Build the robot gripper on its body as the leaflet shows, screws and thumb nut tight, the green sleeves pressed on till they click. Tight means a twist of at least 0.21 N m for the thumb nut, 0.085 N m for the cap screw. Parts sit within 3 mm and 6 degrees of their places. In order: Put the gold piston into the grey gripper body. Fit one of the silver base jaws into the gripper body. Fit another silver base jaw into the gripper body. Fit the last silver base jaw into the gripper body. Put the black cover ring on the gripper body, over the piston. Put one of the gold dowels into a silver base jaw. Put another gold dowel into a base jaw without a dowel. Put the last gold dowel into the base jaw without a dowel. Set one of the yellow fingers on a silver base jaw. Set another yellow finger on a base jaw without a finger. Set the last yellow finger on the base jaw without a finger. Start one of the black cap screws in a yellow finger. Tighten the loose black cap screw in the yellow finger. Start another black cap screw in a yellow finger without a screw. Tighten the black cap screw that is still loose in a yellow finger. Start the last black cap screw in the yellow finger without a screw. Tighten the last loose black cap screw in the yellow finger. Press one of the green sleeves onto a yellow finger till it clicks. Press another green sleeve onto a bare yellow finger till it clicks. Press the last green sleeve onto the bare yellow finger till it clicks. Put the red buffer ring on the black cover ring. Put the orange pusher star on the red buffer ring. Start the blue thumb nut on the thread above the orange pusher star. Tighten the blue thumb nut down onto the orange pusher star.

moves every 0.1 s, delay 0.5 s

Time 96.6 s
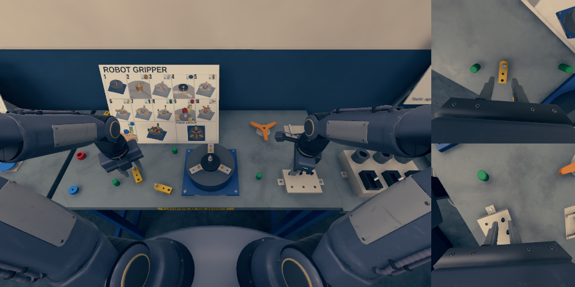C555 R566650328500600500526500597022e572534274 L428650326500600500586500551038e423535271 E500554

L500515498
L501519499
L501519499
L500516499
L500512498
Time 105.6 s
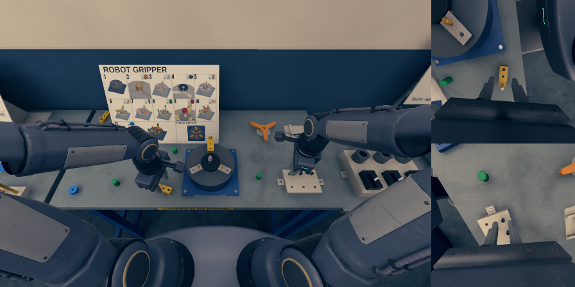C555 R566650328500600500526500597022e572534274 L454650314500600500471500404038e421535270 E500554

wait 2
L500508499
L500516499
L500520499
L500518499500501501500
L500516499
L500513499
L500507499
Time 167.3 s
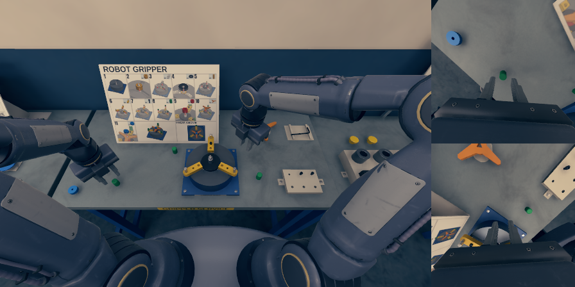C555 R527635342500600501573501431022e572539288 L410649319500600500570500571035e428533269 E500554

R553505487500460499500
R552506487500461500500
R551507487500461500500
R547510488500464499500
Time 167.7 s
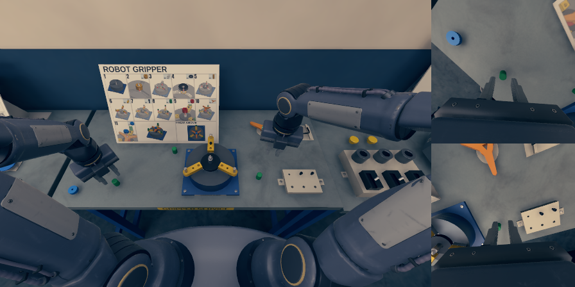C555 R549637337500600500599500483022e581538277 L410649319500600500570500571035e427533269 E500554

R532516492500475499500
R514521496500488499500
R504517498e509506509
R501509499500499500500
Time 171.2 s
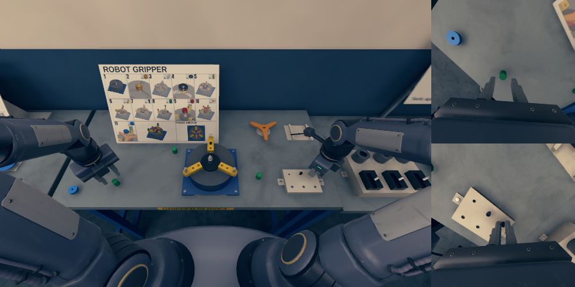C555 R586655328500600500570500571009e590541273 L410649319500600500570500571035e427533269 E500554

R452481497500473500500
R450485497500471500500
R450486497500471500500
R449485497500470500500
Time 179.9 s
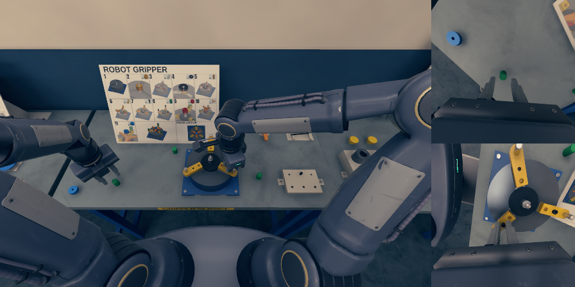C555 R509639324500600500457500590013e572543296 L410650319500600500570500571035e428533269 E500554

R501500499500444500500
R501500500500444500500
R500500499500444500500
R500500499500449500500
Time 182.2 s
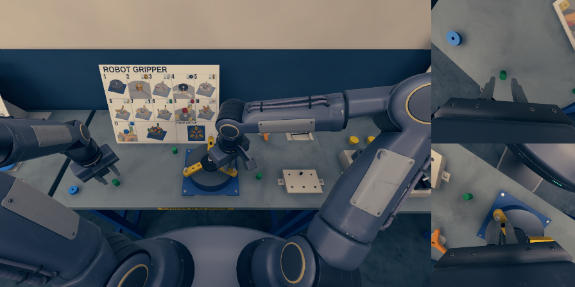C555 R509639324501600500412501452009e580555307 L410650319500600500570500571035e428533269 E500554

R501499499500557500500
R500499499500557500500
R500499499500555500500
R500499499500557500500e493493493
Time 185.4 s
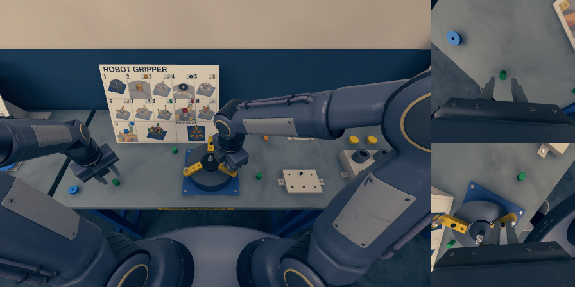C555 R509639325500600500563500422013e558535284 L411650319500600500570500571035e428533269 E500554

R500500499500443500500e511507510
R500500499500443500500
R501499499500444500500
R501499499500443499500
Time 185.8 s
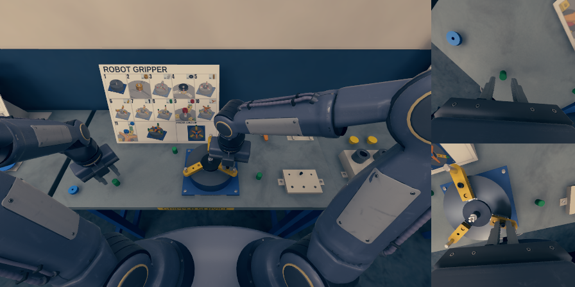C555 R509639325500600501600500494013e562536287 L411650319500600500570500571035e428533269 E500554

R500500499500443499500
R500500499500444500500
R500499499500443500500
R501499499500444500500
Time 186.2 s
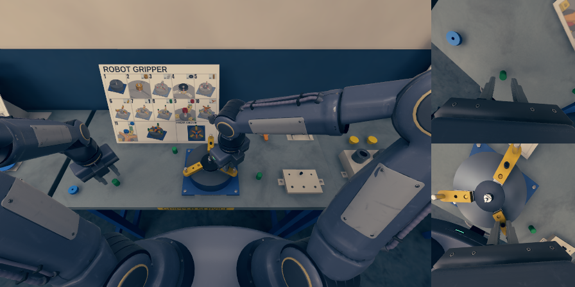C555 R509639324500600500572500569013e566539290 L410650319500600500570500571035e428533269 E500554

R501500499500443500500
R501500499500444500500e511511513
R500500499500444500500
R500499499500444500500
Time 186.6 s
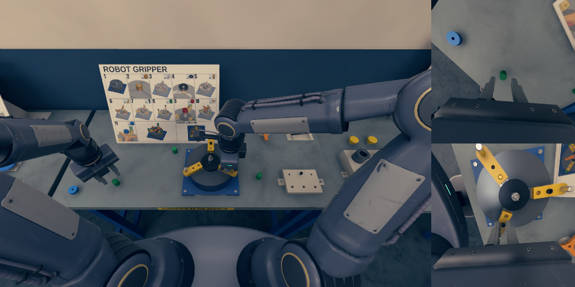C555 R509639324500600500497500600013e569541294 L410650319500600500570500571035e428533269 E500554

R500499499500444500500
R500500499500444500500
R501500499500444500500
R501500499500443500500e511518514
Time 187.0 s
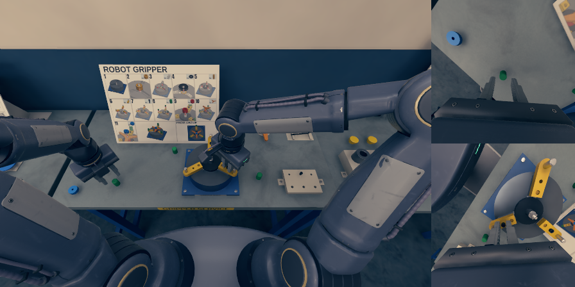C555 R509639324500600500424500565013e574545298 L410650319500600500570500571035e428533269 E500554

R501500499500444500500
R500500499500447500500
R500500499500467500500
hold
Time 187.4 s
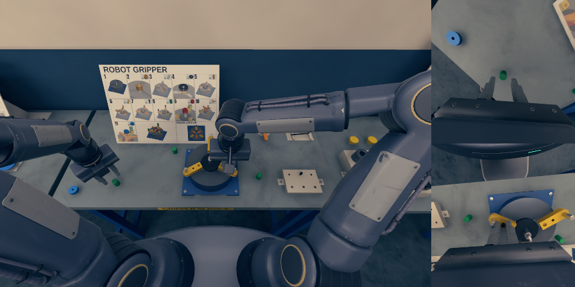C555 R509639324500600500401500488013e578550303 L410650319500600500570500571035e428533270 E500554

hold
R501499499500500500487
hold
hold
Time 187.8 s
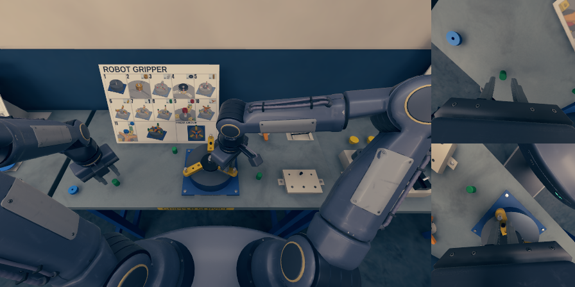C555 R509639324500600500437500422013e582557308 L410649319500600500570500571035e428533269 E500554

hold
hold
hold
hold
hold
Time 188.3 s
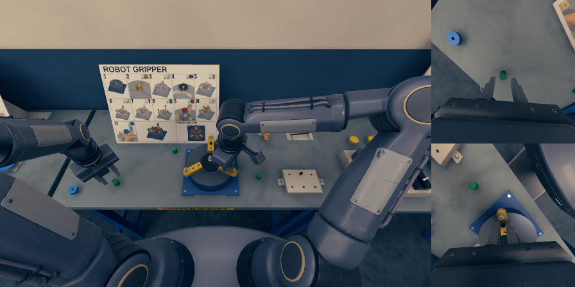C555 R509639324500600500441500419013e582558309 L410650319500600500570500571035e428533269 E500554

R500500499501523500500
R500500499501546500500
R500500499500555500500
R500500499500556501500
R500500499500556501500e492487489
R501500499500557500500
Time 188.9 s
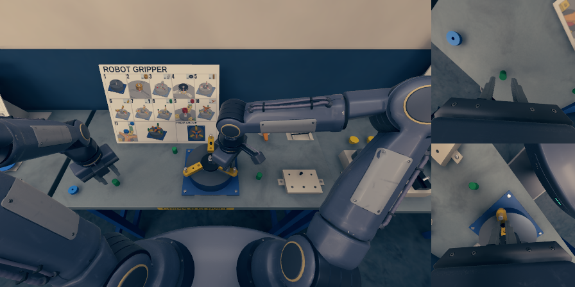C555 R509639324500600500441500419009e582558309 L410650319500600500570500571035e428533269 E500554

R501500500500556500500
R501500500501557500500
R501500499501556500500
R501500499500556500500
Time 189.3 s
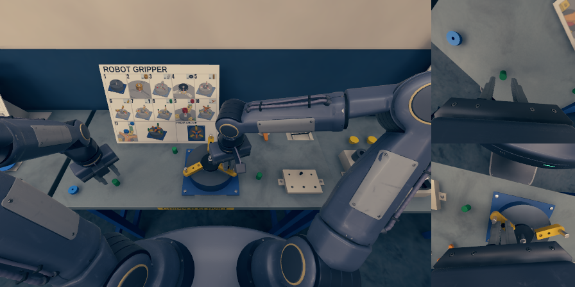C555 R509639324500600500402500480009e578551304 L410650319500600500570500571035e428533269 E500554

R501500499500556500500
R501500499500557500500
R501500499500556500500e492494493
R501500499500557500500
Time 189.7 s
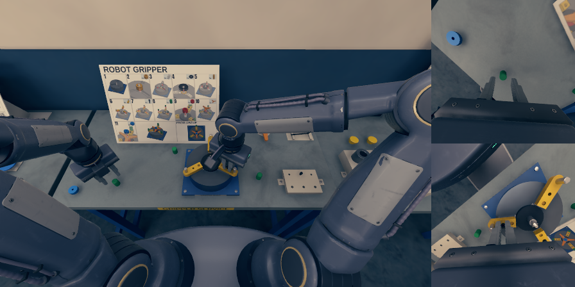C555 R509639324500600500420500560009e574546299 L411650319500600500570500571035e428533270 E500554

R501500499500556500500
R501500499500556500500
R501500498500556500500
R501500498500557500500
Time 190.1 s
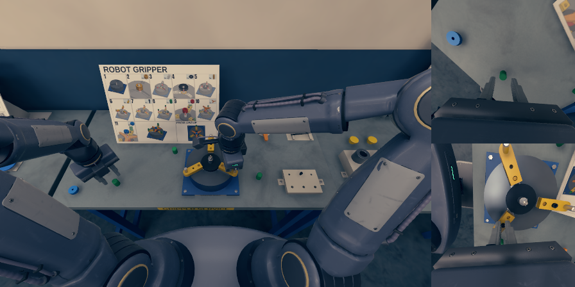C555 R509639325500600500489500599009e570542294 L411650319500600500570500571035e428533270 E500554

R500500498500556500500
R500500498500556500500
R500500499500556500500
R500500499500557500500
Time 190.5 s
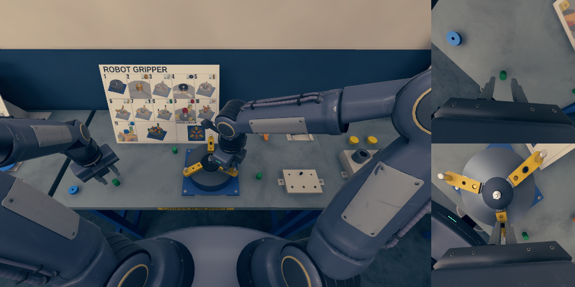C555 R509639325500600500565500576009e567539291 L411650319500600500570500571035e428533269 E500554

R500500499500557500500e494498496
R500500499500557501500
R500500499500557501500
R500500499500556500500
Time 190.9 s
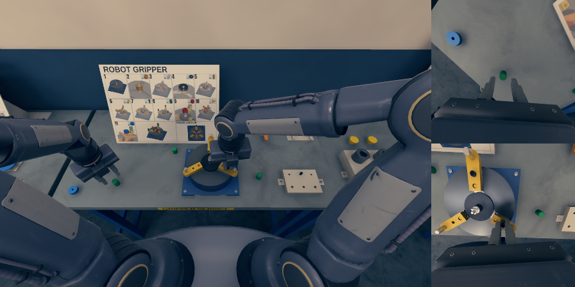C555 R509639325500600501600500503009e562537287 L410650319500600500570500571035e428533269 E500554

R500500499500557500500
R500500499500552500510
R500500499500533500504
hold
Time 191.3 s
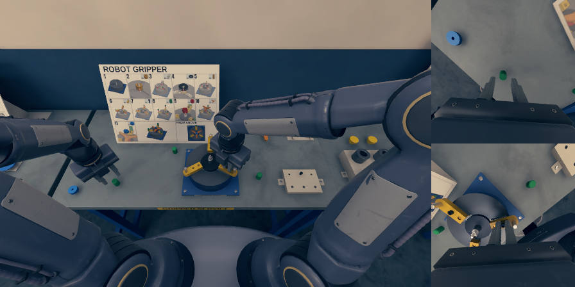C555 R509639325500600500569500428009e559535285 L410649319500600500570500571035e428533269 E500554

R500500499500502500500
hold
hold
R501499499501496500500
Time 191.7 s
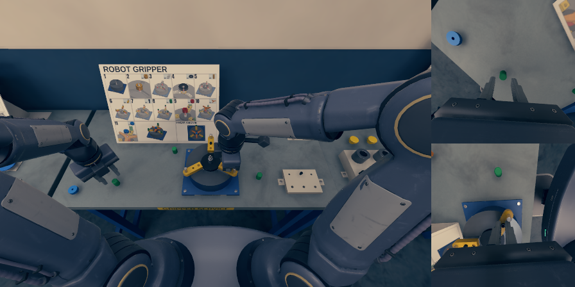C555 R509639325500600500495500400009e555534282 L410649319500600500570500571035e428533269 E500554

R501499499500477500500
R501499499500456500500
R501499500500446500500
R501499499500443500500
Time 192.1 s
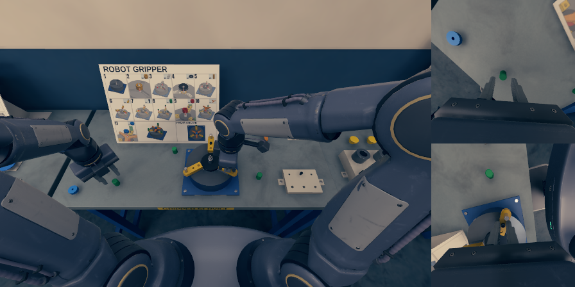C555 R509639324500600500485500401013e555534282 L411649319500600500570500571035e428533269 E500554

R500499499500444500500
R500499499500444500500
R501500499500444500500
R501500499500444500500
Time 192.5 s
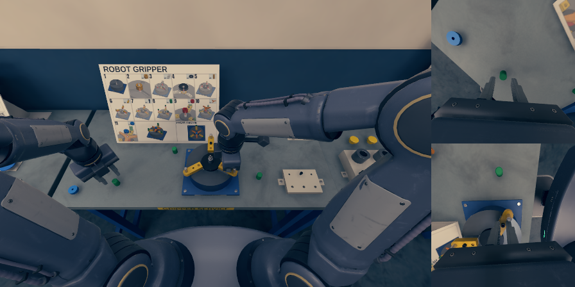C555 R509639325500600500516500401013e556534283 L411649319500600500570500571035e428533269 E500554

R501500499500443500500e510506510
R500499499500442500500
R501499499500443499500
R500500499500444499500
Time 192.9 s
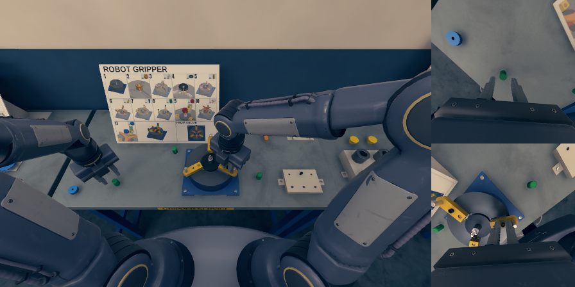C555 R509639325500600500584500446013e560535285 L411649319500600500570500571035e428533269 E500554

R500500499500444500500
R501500499500444500500
R501499499500443500500
R501499499500443500500
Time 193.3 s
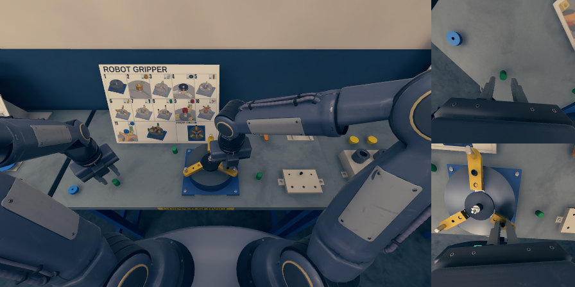C555 R509639325500600500597500526013e564537289 L410650319500600500570500571035e428533269 E500554

R500500499500445500500e511509511
R500500499500444500500
R501500499500443500500
R501500499500444500500
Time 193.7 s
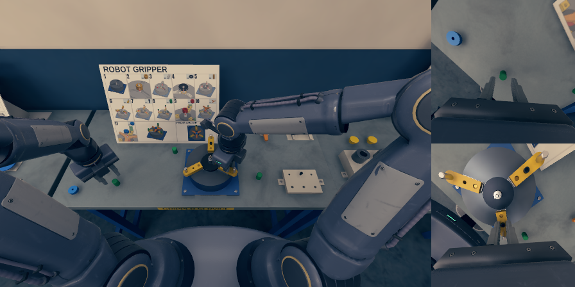C555 R509639324500600500547500588013e567540292 L411650319500600500570500571035e428533269 E500554

R500500499500444500500
R500499499500444500500
R500499499501444500500
R501499499501444500500e511515513
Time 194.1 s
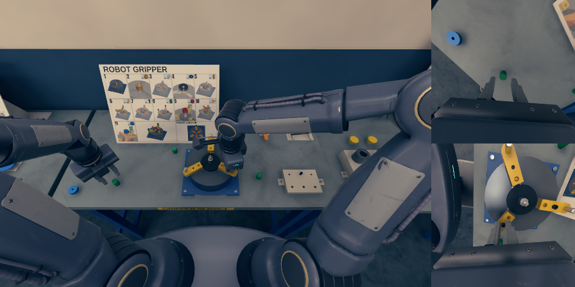C555 R509639324500600500466500594013e572543296 L410650319500600500570500571035e428533269 E500554

R501500499500444500500
R501501499500444500500
R500500499500444500500
R500500499500448499500
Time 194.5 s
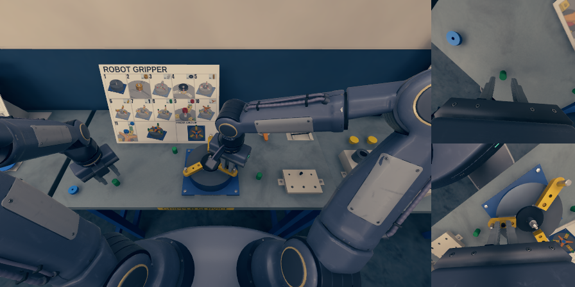C555 R509639324500600500408500539013e576547300 L410650319500600500570500571035e428533269 E500554

R500500499500467500500
R500500499500488500500
R501499499500498500500
R500499499500500500487
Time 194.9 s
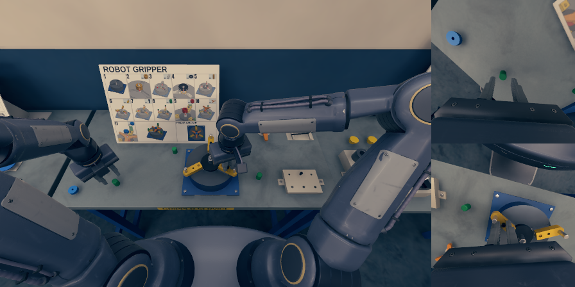C555 R509639324500600500409500458013e580554306 L410650319500600500570500571035e428533269 E500554

hold
hold
R501500499
hold
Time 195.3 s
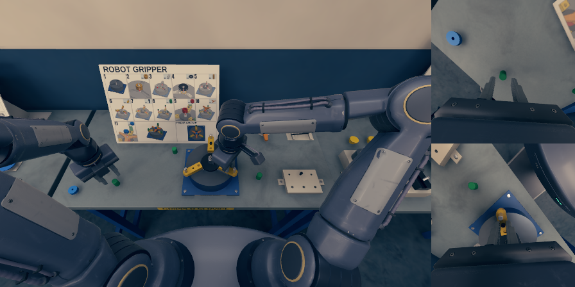C555 R509639324500600500441500420013e582558309 L410650319500600500570500571035e428533269 E500554

hold
hold
hold
R501500499500523500500
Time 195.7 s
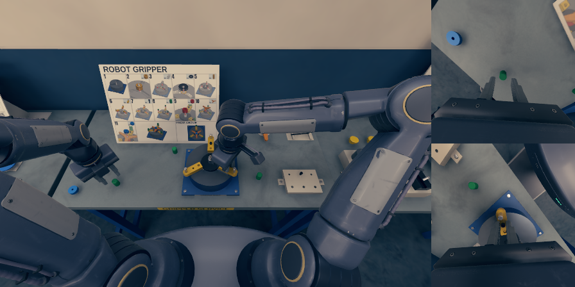C555 R509639324500600500441500420010e582558309 L410650319500600500570500571035e428533269 E500554

R501500499500546500500
R500500499501556500500
R500500499501556500500e491486489
R500500499500556500500
R501500499500557500500
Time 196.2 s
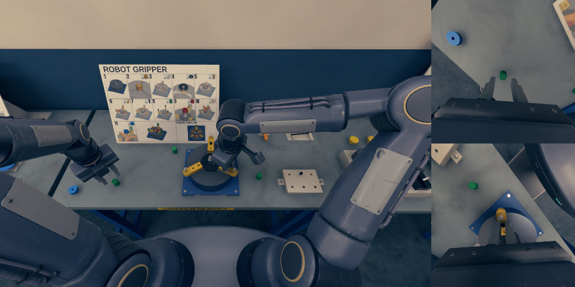C555 R509639324500600500438500421009e582558309 L410650319500600500570500571035e428533269 E500554

R501500499500556500500
R501500499500556500500
R501500499500556500500
R501500499500556500500
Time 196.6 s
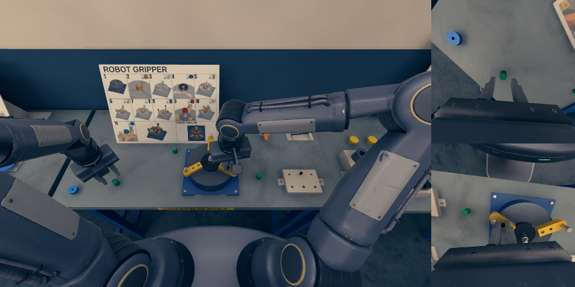C555 R509639324500600500400500490009e579552304 L410650319500600500570500571035e428533269 E500554

R501500499500556500500
R500500499500556500500
R500500499500556500500
R500500499500556500500
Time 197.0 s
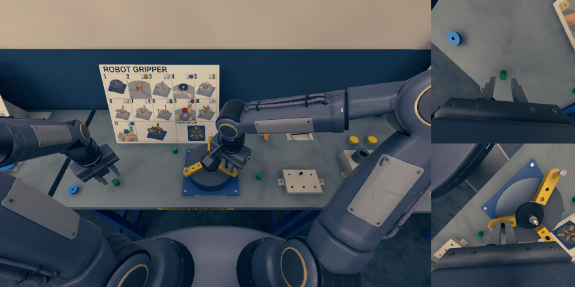C555 R509639324500600500426500567009e575546299 L410650319500600500570500571035e428533269 E500554

R500500499500555500500e493496495
R501500499500556500500
R501500499500555500500
R500500499500557500500
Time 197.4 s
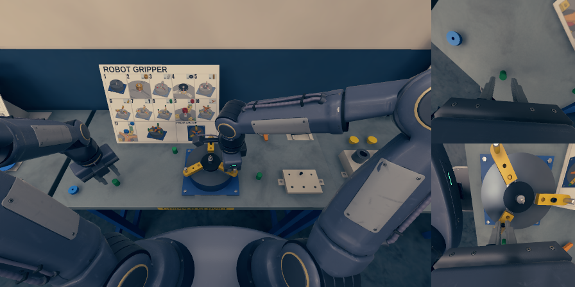C555 R509639324500600500500500600009e570542294 L410650319500600500570500571035e428533269 E500554

R500500499500555500500
R500500499500557501500
R500500499500556501500
R500500499500557500500
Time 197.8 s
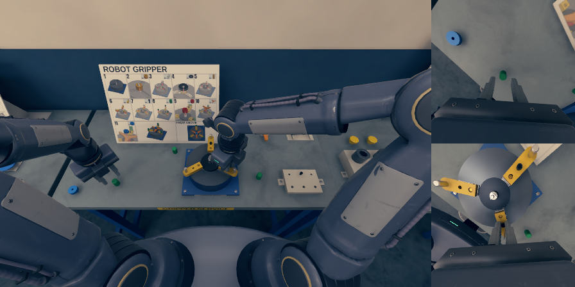C555 R509639325500600500574500568009e566539291 L410649319500600500570500571035e428533269 E500554

R500500499500555500500
R500500499501556500500
R500500499501557500500
R500500499501556501500
